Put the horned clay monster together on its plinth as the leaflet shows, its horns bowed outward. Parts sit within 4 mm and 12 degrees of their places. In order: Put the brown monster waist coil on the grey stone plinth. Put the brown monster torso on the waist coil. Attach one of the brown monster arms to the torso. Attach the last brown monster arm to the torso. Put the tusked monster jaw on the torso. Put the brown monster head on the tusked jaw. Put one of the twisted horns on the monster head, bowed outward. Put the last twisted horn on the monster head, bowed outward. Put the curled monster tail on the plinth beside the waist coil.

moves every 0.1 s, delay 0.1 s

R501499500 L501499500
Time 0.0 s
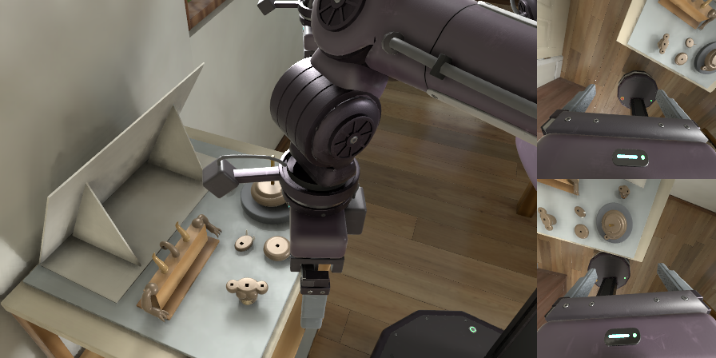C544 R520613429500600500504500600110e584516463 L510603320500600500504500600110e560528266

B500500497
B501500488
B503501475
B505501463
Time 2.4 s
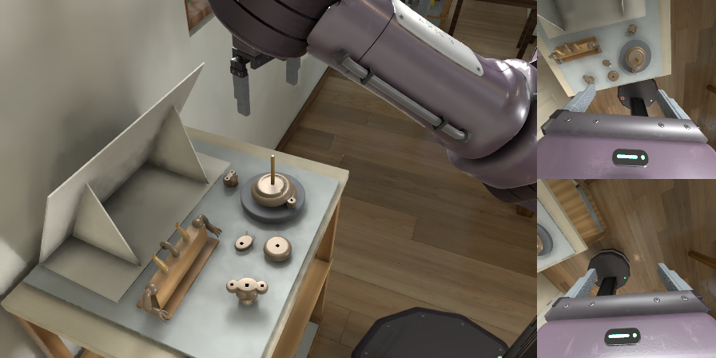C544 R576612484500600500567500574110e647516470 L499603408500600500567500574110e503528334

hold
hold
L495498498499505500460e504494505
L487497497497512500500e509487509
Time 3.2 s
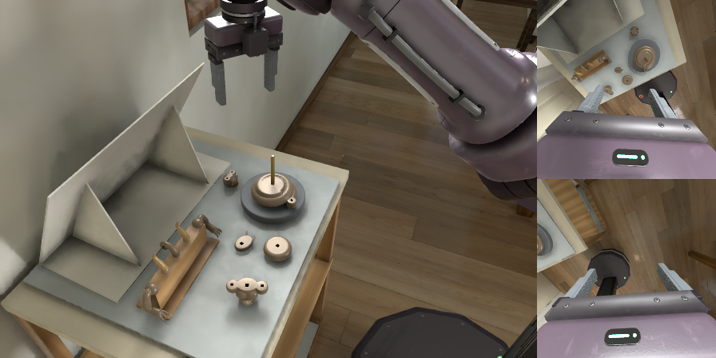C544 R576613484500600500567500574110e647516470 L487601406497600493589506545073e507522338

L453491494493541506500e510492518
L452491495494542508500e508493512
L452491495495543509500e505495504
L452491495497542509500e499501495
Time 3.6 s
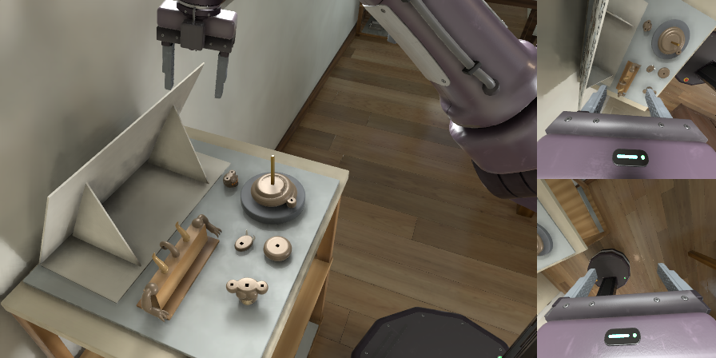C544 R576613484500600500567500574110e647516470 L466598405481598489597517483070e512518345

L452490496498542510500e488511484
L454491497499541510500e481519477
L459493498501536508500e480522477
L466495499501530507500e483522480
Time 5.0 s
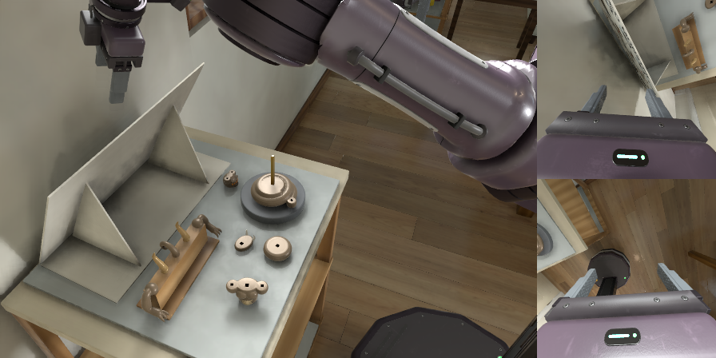C544 R576613484500600500567500574110e647516470 L435593404463591516541532414070e503528330

L524521493498503496500
L533528490498504495500
L538532488498504494500
L539534488497504494500
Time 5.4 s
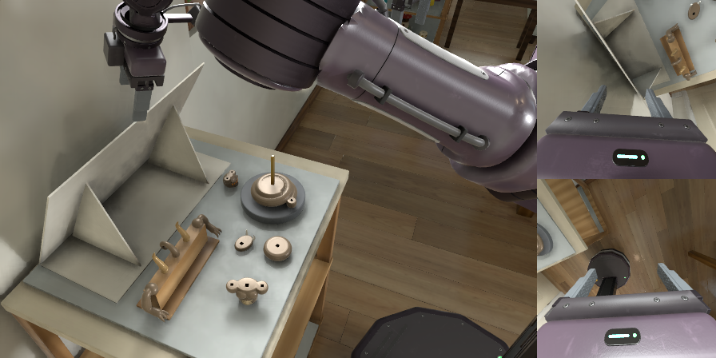C544 R576613484500600500567500574110e647516470 L445602401469594516538527412070e501531324

L540535489497505493500
L540535489497505493500
L540534489496505494500
L540534488496505494500
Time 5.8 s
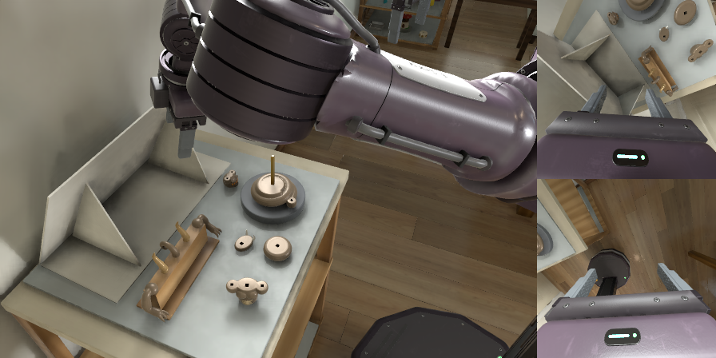C544 R576613484500600500567500574110e647516470 L463618396479597513535520408070e500537317

L540534488496505494500
L540535488496506494500
L540535488496506494500
L539535488496505494500e492521502
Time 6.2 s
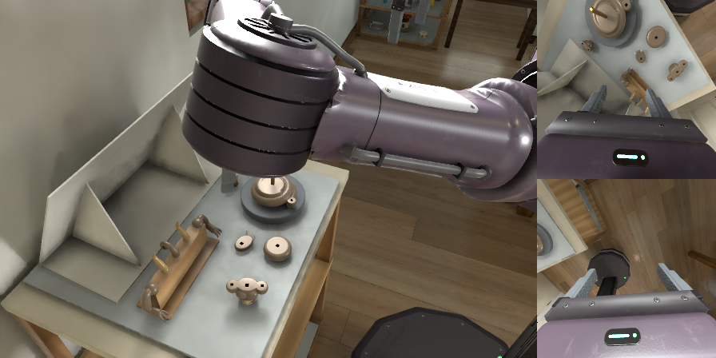C544 R576613484500600500567500574110e647516470 L480634391488599508528511405070e498542315

L536535489496505494500e492521504
L533535490496505495500e493517508
L527536492497504496500e493520510
L519536494498503497500e493525509
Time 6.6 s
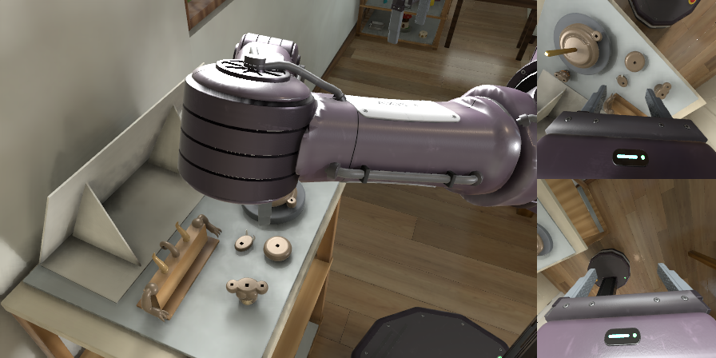C544 R576613484500600500567500574110e647517470 L496650386497600502521503402070e495551316

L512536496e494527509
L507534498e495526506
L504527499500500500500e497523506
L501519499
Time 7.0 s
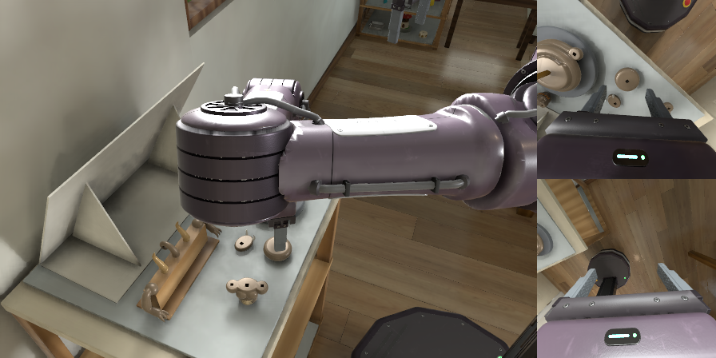C544 R576613484500600500567500574110e647516470 L502666384500600500518500402070e492562319

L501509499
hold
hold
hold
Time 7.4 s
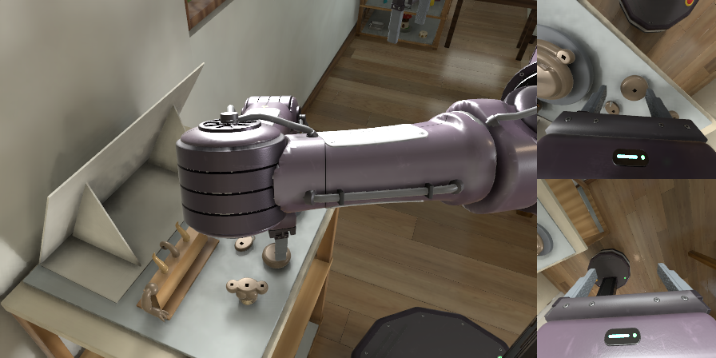C544 R576613484500600500567500574110e647517469 L502671384500600500518500402070e492566320

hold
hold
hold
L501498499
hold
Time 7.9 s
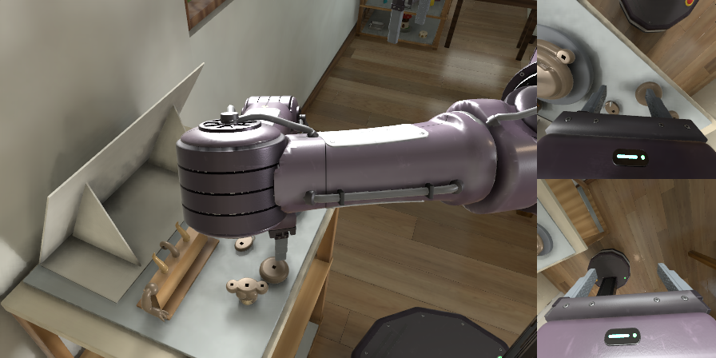C544 R576613484500600500567500574110e647517470 L502671384500600500518500402070e492566320

hold
hold
L500498493500499500500
L499496484500498500500
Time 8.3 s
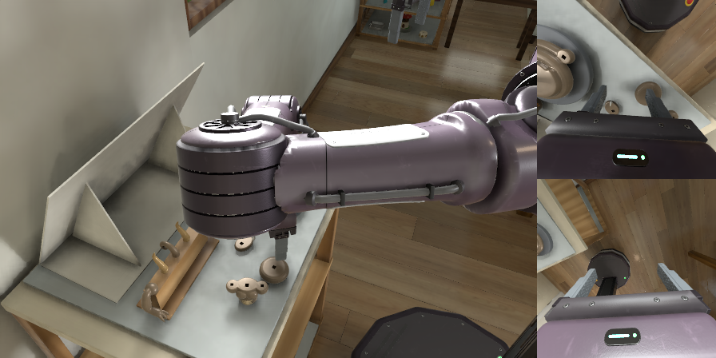C544 R576613484500600500567500574110e647517470 L502671384500600500518500402070e492566320

L498494475500497500500
L497494471500496500500
L498500478500497500500
L500506488
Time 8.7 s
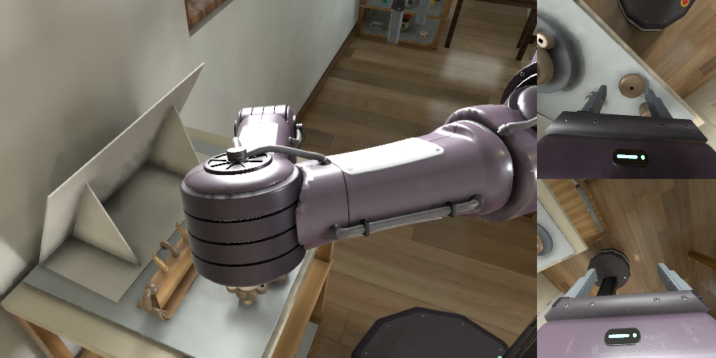C544 R576613484500600500567500574110e647517470 L500669373500600500523500403070e495566309

L501506495
hold
hold
hold
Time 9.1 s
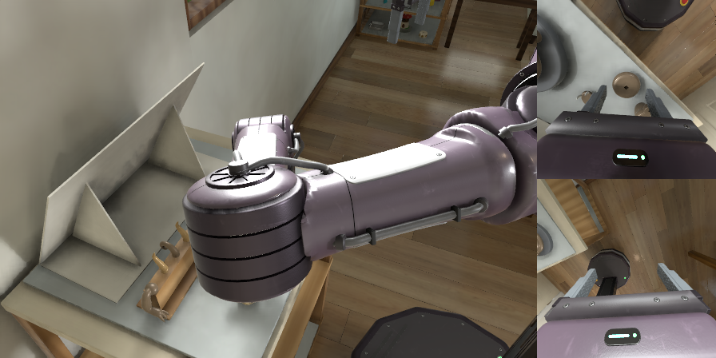C544 R576613484500600500567500574110e647517470 L500671371500600500524500403070e496567306

hold
hold
L501507501
L501514501e497509505
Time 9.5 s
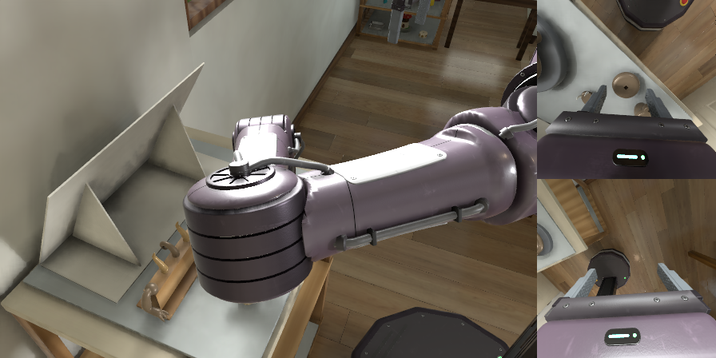C544 R576613484500600500567500574110e647517470 L500671371500600500524500403070e496567306

L501516500
L501513499500499500500
L501507499
L501501500
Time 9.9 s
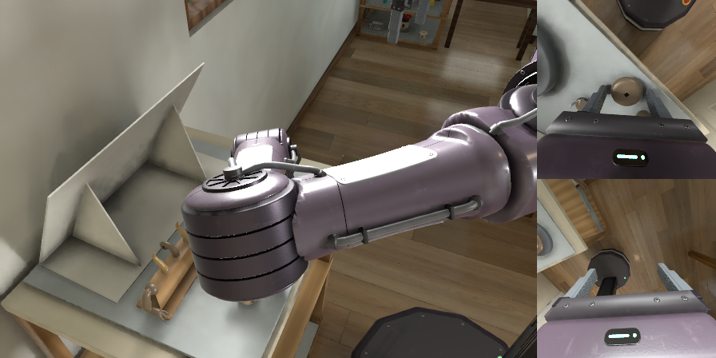C544 R576613484500600500567500574110e647517470 L500678371500600500525500403070e495570308

hold
L501499500500500500478
hold
hold
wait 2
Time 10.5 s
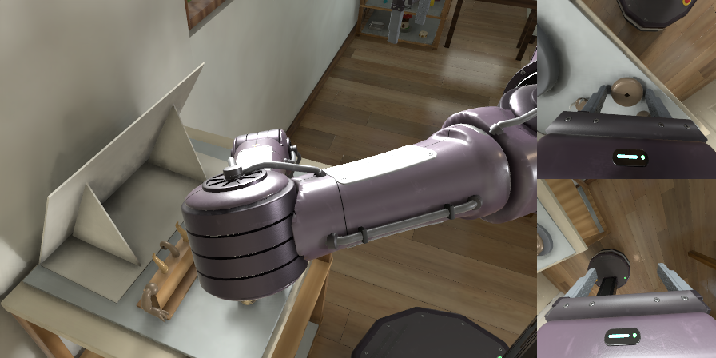C544 R576613484500600500567500574110e647517470 L500678372500600500525500403062e495570308

hold
L501498500
L501492502
L501484507
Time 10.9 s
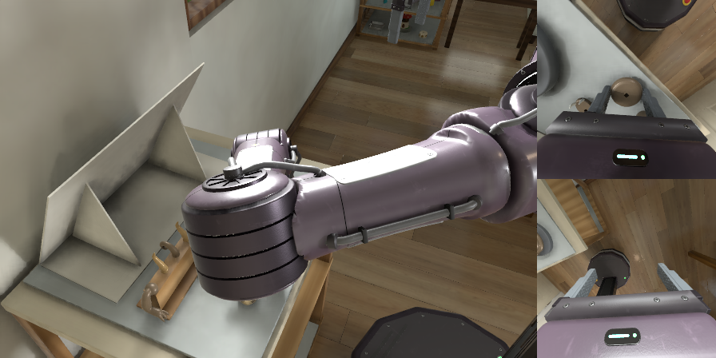C544 R576613484500600500567500574110e647517470 L501677372500600500525500403056e495570308

L501476517500499500500
L501470527500498500500
L501468533500497500500
L500467536500497500500
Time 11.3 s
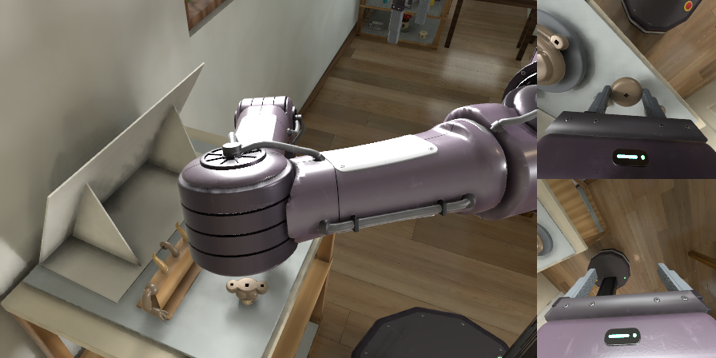C544 R576613484500600500567500574110e647517470 L501666381500600500527500404056e494567312

L500466537500497500500e495483535
L501467536500497500500e497475536
L501466536500497500500e501469537
L501467536500498500500e504470536
